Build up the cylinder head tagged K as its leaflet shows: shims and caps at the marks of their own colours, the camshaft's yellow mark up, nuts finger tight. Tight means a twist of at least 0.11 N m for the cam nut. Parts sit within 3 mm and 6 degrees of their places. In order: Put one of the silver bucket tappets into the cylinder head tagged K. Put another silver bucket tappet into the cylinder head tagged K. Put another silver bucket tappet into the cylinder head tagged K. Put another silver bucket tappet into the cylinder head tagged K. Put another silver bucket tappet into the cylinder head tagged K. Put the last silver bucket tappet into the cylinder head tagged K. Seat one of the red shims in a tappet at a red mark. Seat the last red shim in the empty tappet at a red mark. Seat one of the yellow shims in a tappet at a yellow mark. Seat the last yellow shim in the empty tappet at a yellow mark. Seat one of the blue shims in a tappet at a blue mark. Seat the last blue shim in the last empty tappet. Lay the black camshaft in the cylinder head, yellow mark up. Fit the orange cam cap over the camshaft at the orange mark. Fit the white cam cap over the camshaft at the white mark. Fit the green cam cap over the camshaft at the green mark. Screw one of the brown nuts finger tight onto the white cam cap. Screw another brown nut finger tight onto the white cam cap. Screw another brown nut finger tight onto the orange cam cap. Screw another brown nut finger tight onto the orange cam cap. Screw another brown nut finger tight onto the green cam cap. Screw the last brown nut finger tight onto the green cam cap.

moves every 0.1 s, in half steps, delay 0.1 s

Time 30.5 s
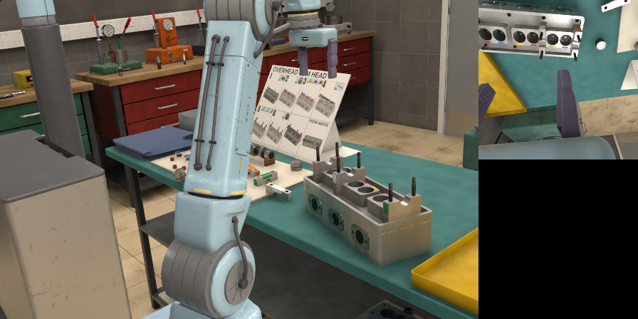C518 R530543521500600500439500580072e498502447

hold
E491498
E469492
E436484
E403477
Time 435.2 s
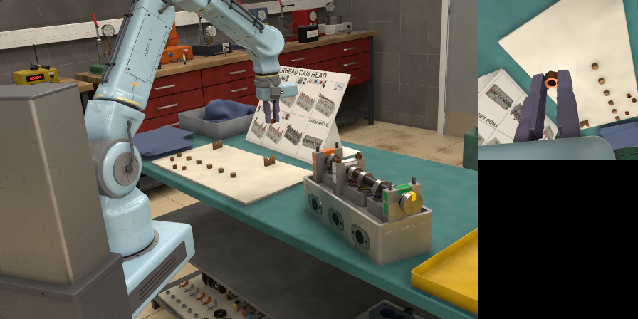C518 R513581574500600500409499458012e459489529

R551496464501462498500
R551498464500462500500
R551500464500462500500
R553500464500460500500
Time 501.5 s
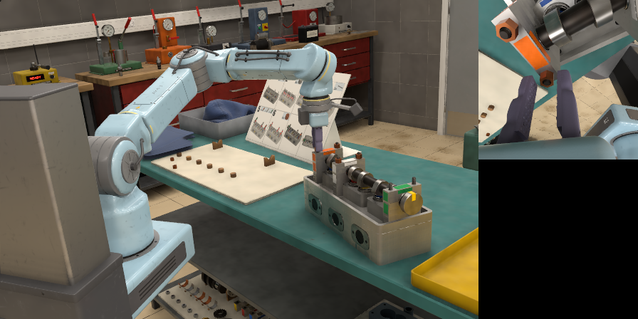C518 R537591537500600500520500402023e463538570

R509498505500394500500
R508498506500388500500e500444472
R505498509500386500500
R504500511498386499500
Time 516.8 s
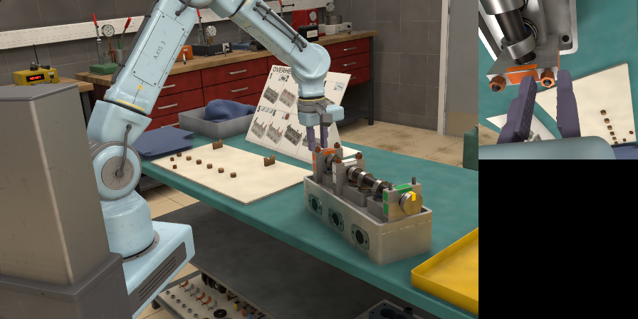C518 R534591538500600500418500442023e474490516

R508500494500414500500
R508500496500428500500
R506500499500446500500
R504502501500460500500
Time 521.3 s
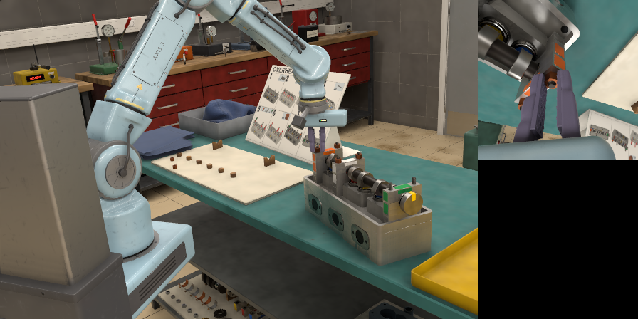C518 R535592540500600500408500538012e471493525

R503500503500554500500e493508521
R503500503500554500500e492508522
R503502503501556498500
R504500501501556498500
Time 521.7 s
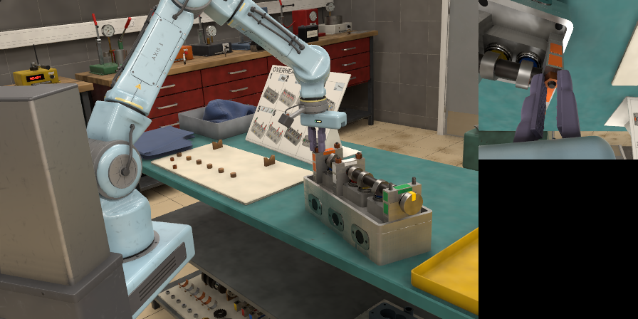C518 R536592540500600500430500572012e469495530

R504500501500554500500
R504500501500554500500
R504500501500554500500
R504500501500554500500
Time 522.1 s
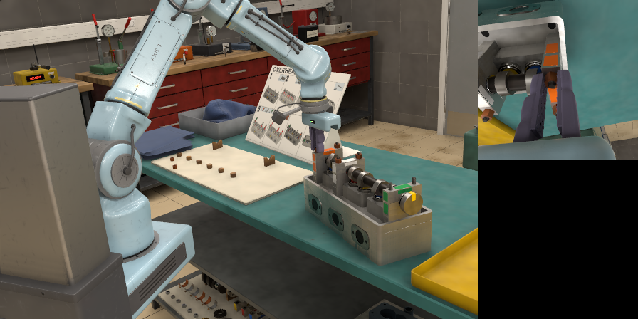C518 R536592541501600500465500594012e468497534

R506500499500554500500
R506500499500552500500
R506500499500554500500e493516528
R506500499500556500500e493518528
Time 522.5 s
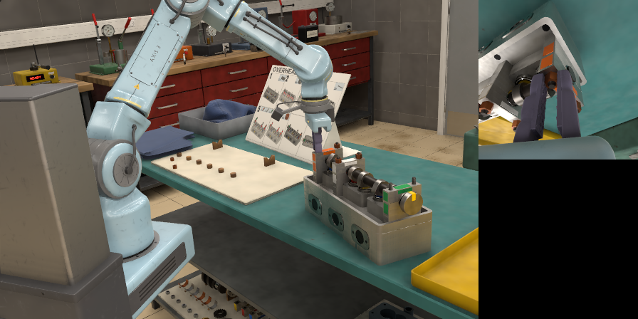C518 R537592541500600500506500600012e466500539

R506500499500554500500e495518525
R504500498500554500500e495518525
R504500498500554500500
R504500498500556500500
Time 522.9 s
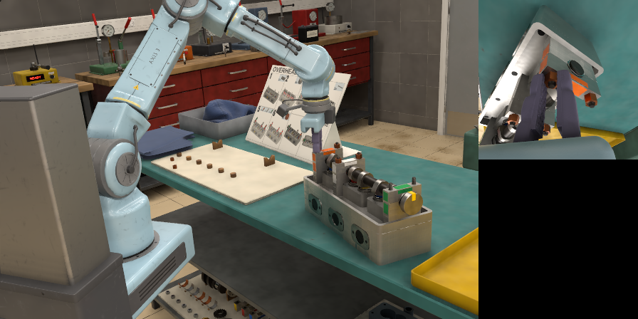C518 R537592541500600500545500589012e465503545

R504500498500554500500
R505500497500554500500
R504500498501554498500
R503500497501554498500
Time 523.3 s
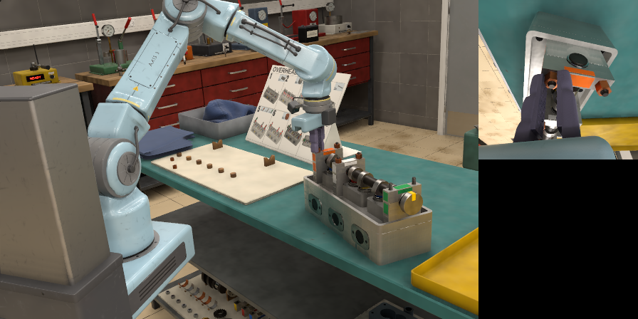C518 R538592540500600500577500564012e464507549

R503500497500556500500
R503500497500556500500
R503500497500554500500e497528526
R503500497500554500500
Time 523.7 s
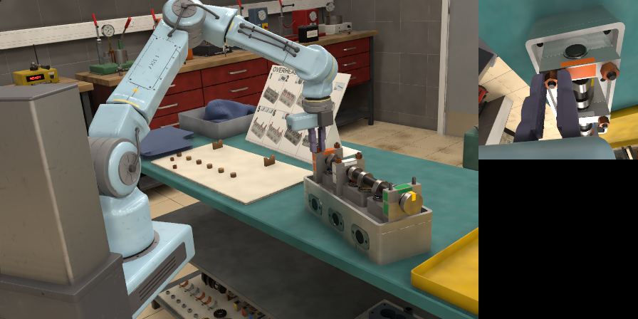C518 R538592540500600500596500527012e463512554

R503500497500554500500
R501500496500554500500
R501500496500554500500
R501500496500554500500
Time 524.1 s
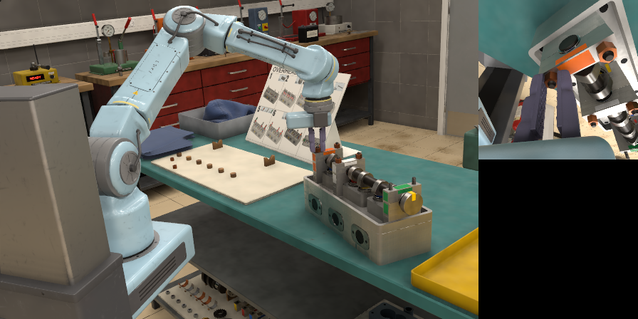C518 R538592539500600500599500486012e463517559

R501500496501554498500
R500500497501554498500
R500500497500554500500e498532522
R500500497500554500500e498534522
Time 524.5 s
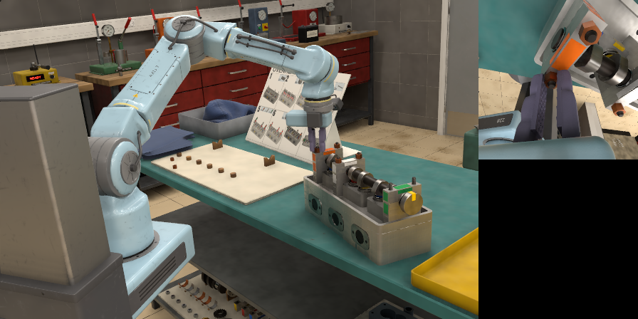C518 R538592539500600500585500448012e462523563

R500500497500554500500e499532517
R498500496500554500500e499530517
R498500496500554500500
R498500496500554500500
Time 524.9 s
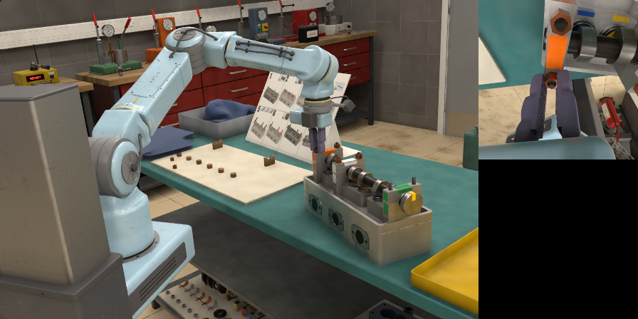C518 R538592538500600500557500418012e462530567

R498500496500554500500
R497500497500554500500
R498500499500554500500
R498500499500546500500
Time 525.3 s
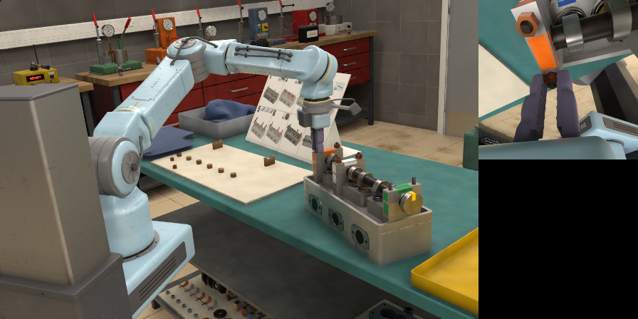C518 R537592538500600500520500402012e462536569

R498500499500538500500
R498500499500530500500
R498500499500522500500
hold
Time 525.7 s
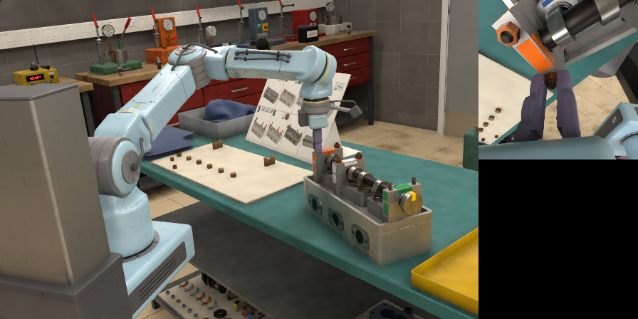C518 R537593538500600500496500400012e462540571

R501500498
hold
hold
R501500498500508500500
R500500500500516500500
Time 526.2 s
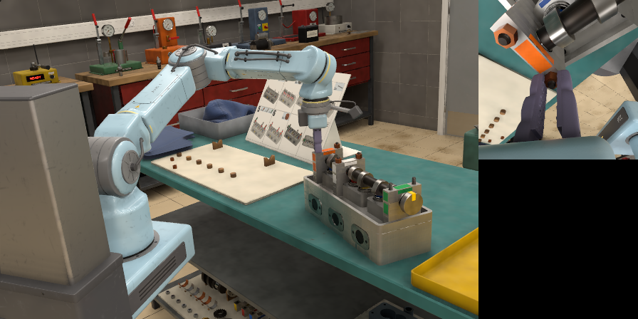C518 R537593538500600500495500400012e462540571

R500500500500518500500
R500500500500518500500
R500500500500518500500
R500500500500518500500
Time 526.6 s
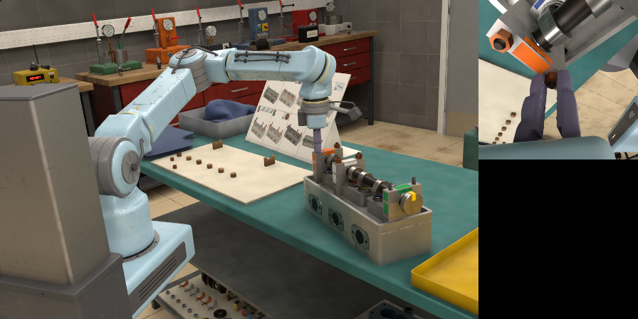C518 R536593538500600500481500402012e462542572

R500500500500516500500
R500500500500514500500
R500500500500514500500
R500500500500512500500
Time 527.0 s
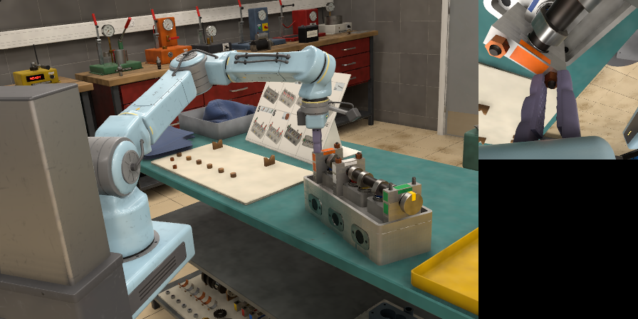C518 R536593538500600500471500404012e462544572

R500500500500512500500
R500500500500512500500
R500500500500510500500
R500500500500506500500
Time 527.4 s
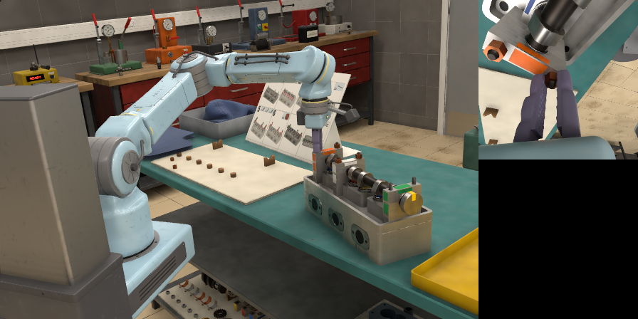C518 R536593538500600500463500407012e462545572

R500500500500506500500
R500500500500506500500
hold
R500500500500504500500
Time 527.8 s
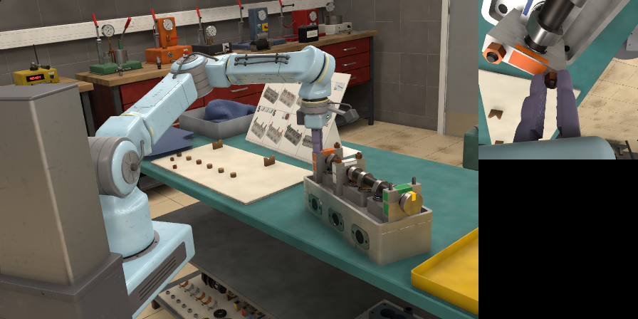C518 R536593538500600500460500408012e462546572

R500500500500506500500
hold
R500500500500504500500
R500500500500506500500e500512503
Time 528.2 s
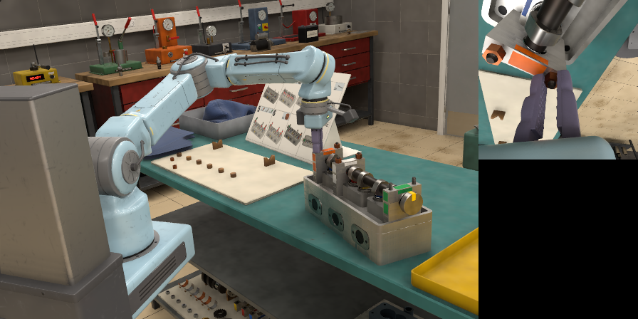C518 R536593538500600500458500409012e462546573

hold
R500500500500504500500
hold
hold
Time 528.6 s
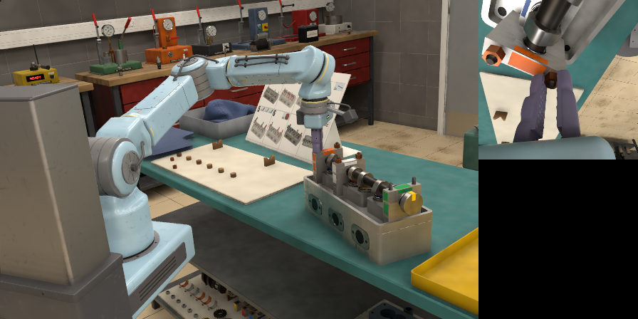C518 R536593538500600500456500410012e463548573

R500500500500502500514
R500500500500502500508
hold
hold
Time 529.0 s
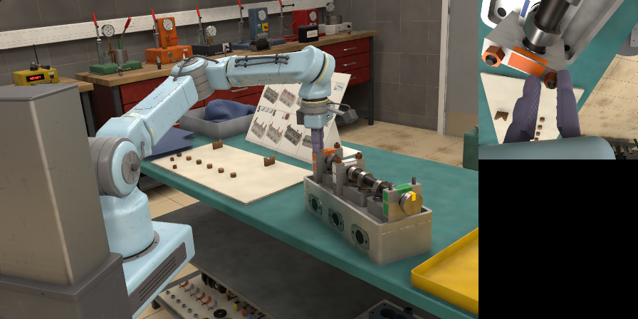C518 R536593538500600500455500411021e463548573

R501498498
R498498496
R498498496
hold
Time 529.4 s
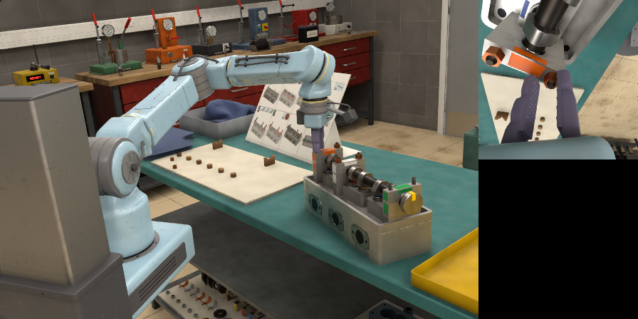C518 R536592537500600500455500411020e463547573

hold
R500488500
R498474499500498500500
R497464503500492500500
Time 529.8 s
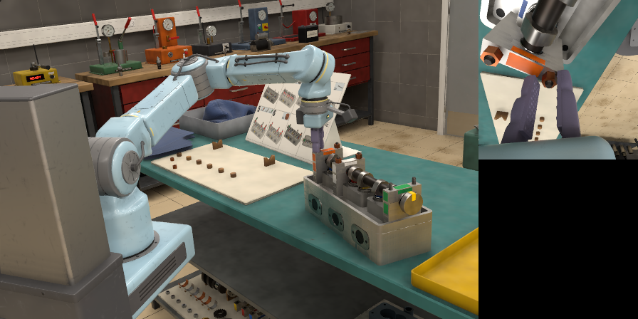C518 R536590537500600500455500411020e462545572

R495462506500486500500
R491466511500476500500
R486470517498468499500
R476480529498464499500
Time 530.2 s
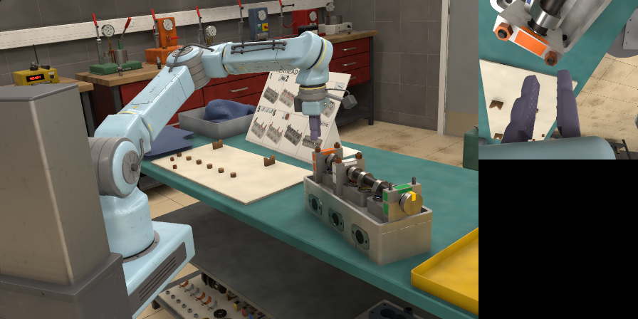C518 R534583539500600500468500405020e458537571

R465488539500462500500
R459496544500460500500
R456500544500460500500
R456504544499462502500
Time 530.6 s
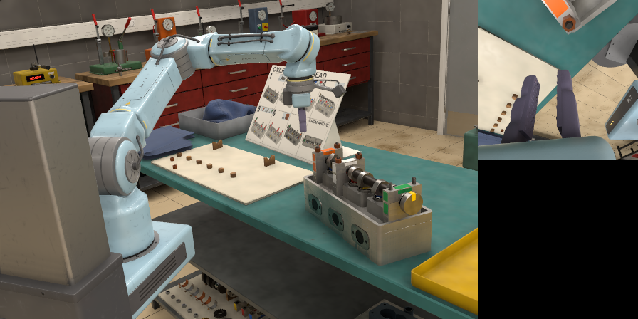C518 R527581547501600500496500400020e447532573

R455506546499462502500
R456504547500464500500
R456502547500464500500
R453502547500462500500
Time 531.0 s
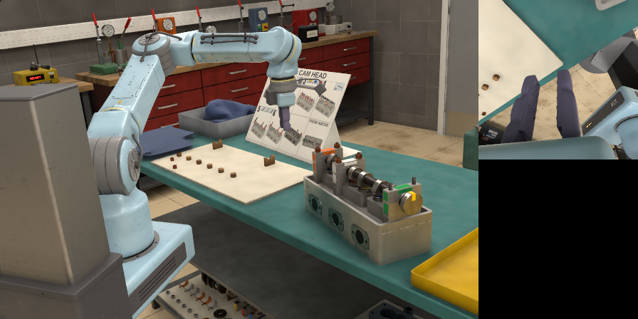C518 R517582557501600500525499403020e435529574

R456502544500462500500
R457502542502462501500
R456502544500462500500
R456504544499464502500
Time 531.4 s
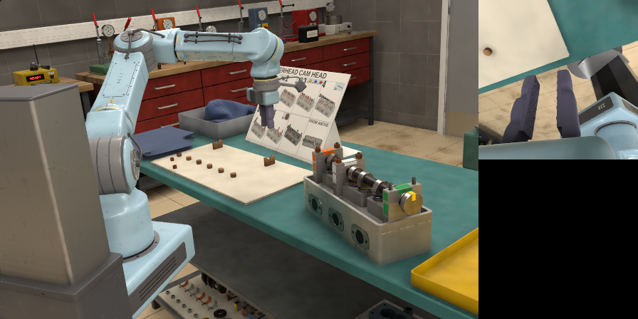C518 R507582567501600500552500415020e424526573

R457504545499462502500
R457506545500462500500e459498497
R453508547500462500500
R453510547500462500500
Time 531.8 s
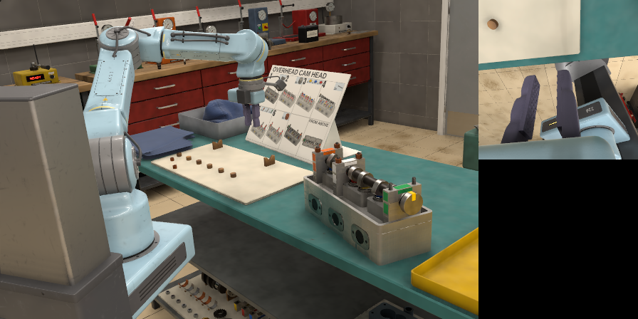C518 R497583577501600499574499433020e415525572

R455508546500462500500
R456510544500462500500
R457510542500462500500
R457512542502462501500
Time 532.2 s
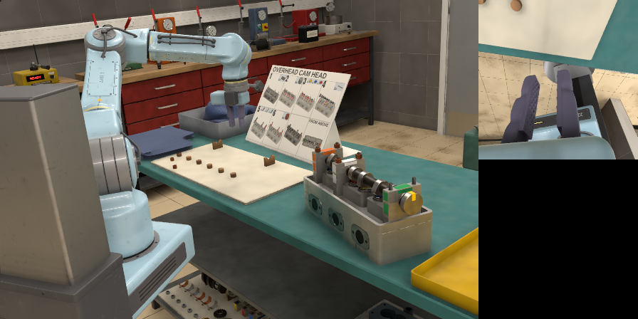C518 R488585587501600499590499457020e407524570

R454512543502462501500
R454514543500462500500
R456516541500462500500
R456518541500462500500
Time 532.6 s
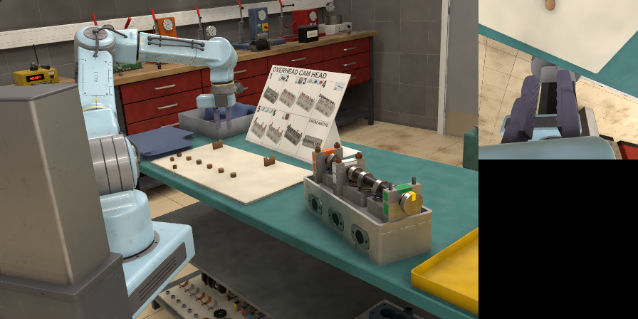C518 R478588596501600500599499484020e402523568

R456516541500462500500
R453518541500460500500
R456520541500460500500e480510499
R455520538500462500500
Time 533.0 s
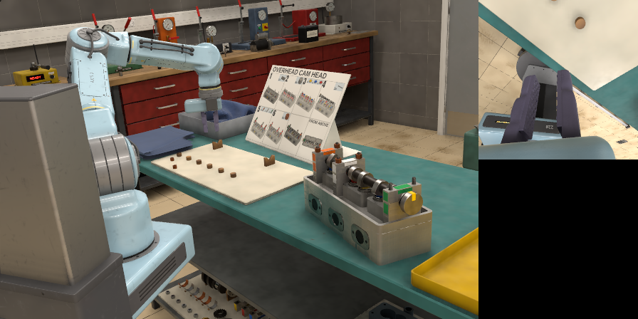C518 R468592605501600500599499514020e397524568

R455520538500464500500
R455520538500464500500
R454520540499462502500
R455520538499462502500
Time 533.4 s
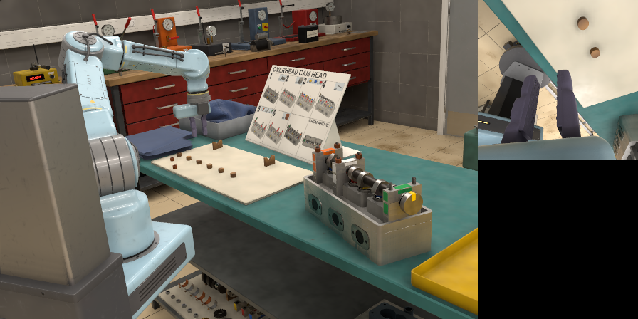C518 R458597613501600500591499541020e394525567

R458520538500462500500
R457520540500462500500
R455520538500462500500
R455520538502462501500
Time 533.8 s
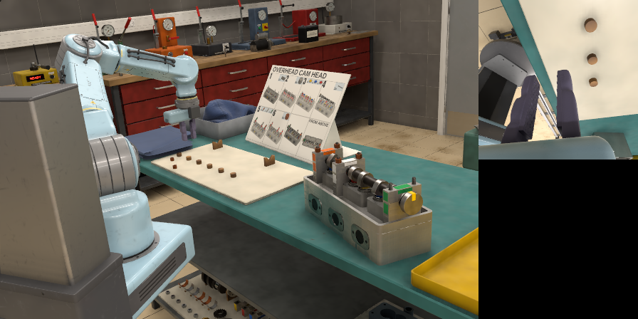C518 R449601622501600499576500565020e392527568

R458522538502462501500e492518506
R462528536500462500500
R464534535500462500500
R469540531500462500500
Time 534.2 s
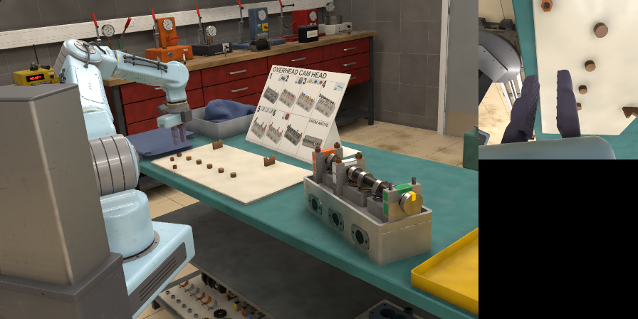C518 R440607630500600500554500584020e391532570

R473550527500464500500
R481550520500470500500
R487544515502474501500
R491536511500480500500
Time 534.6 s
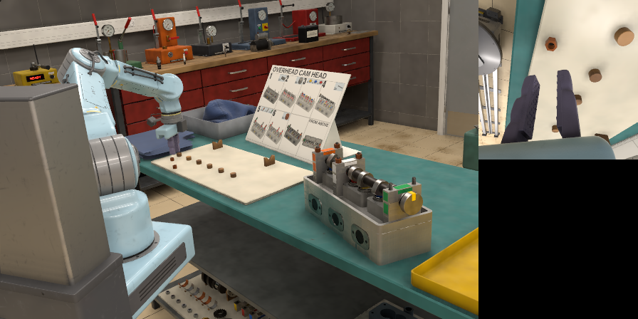C518 R435617635500600500531500595020e392537572

R495524506500488500500
R497512503500494500500
hold
hold
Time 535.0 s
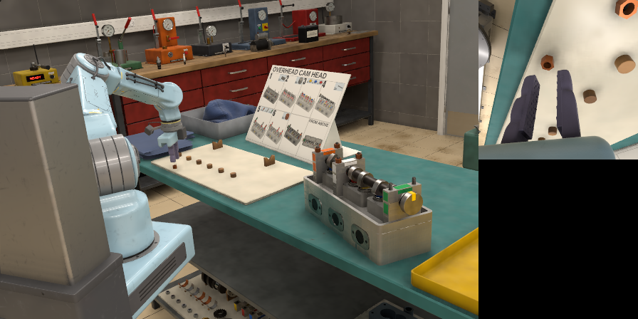C518 R434621636500600500523500597020e393539573

hold
R500502500
R498506499500502500500
R497510497
R497512497502504501500
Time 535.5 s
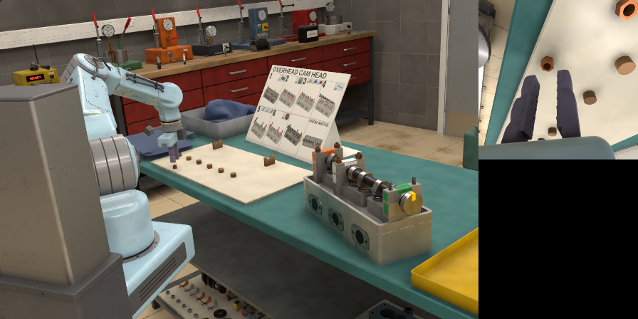C518 R434622636500600500524500597020e392540573

R497516497
R497518497500504500500
R497516497
R498514499
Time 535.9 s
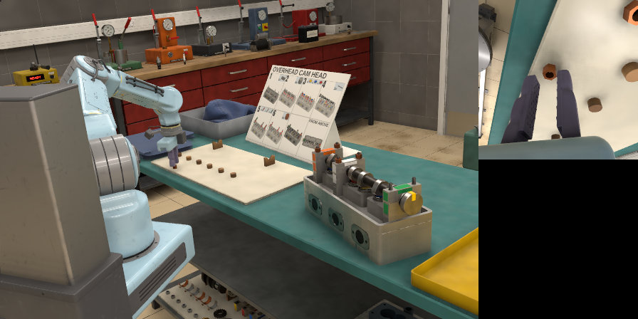C518 R433625636500600500526500596020e392542574

R500510500
R500508500
hold
hold
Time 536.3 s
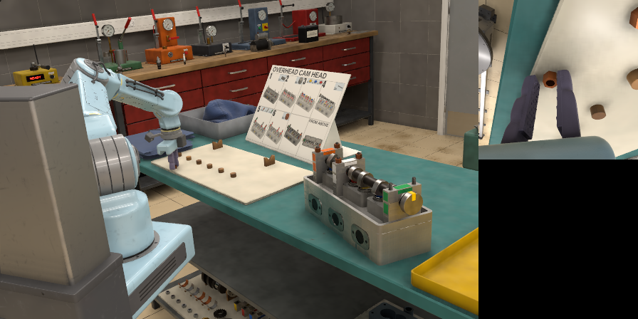C518 R433627636500600500527500596020e392543574

R500500500500500500480
hold
hold
hold
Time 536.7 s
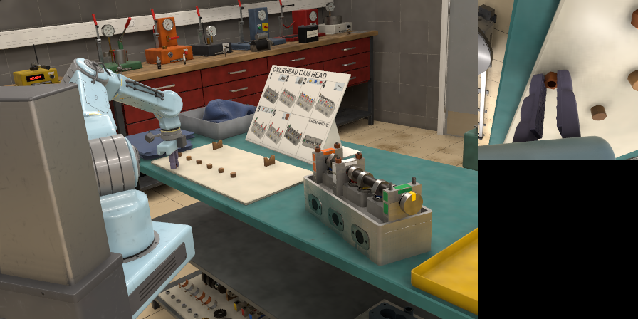C518 R433628636500600500527500596012e392543574

hold
hold
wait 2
R500488500
R501476498
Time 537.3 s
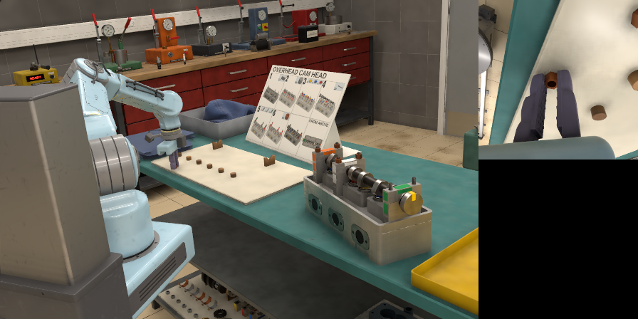C518 R433627636500600500527500596012e392542574

R503462497
R506452492500498500500e495470488
R519452477500488500500
R532460461500476500500
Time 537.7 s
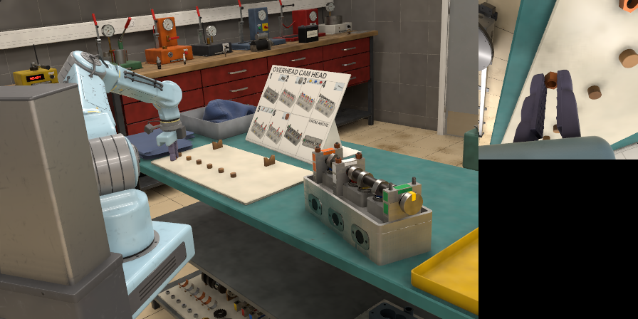C518 R435618633500600500523500597012e391535572

R548464449500468500500
R552466440500462500500
R556468435498462499500
R558466433498462499500
